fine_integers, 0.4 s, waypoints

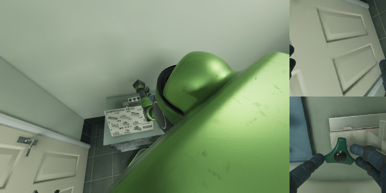R 454 -552 120, 0 -1 -100, 61 79 0, 43, tips 0 -29 145, 12 27 146, -12 35 147. L 427 421 208, 68 18 -71, -68 -18 -71, 126, tips 0 75 145, 12 -74 147, -12 -74 147. Base. Head -52 55. Camera 78 -58 1014, 35 -45 -82, -79 -61 0
45424,-55196,11963,10079,29710,-65,4309,0,-2936,14524,1152,2692,14642,-1151,3474,14673,42732,42132,20831,-19411,14885,-6178,12610,0,7518,14543,1152,-7406,14654,-1151,-7406,14654,0,0,0,-9087,9588

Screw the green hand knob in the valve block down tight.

45357,-55088,11989,10136,29709,-46,5923,0,-3936,14524,1152,3692,14642,-1152,3815,14665,42698,42173,20824,-19411,14885,-6179,12610,0,7519,14542,1152,-7410,14652,-1151,-7410,14652,-5,-2,0,-9073,9591
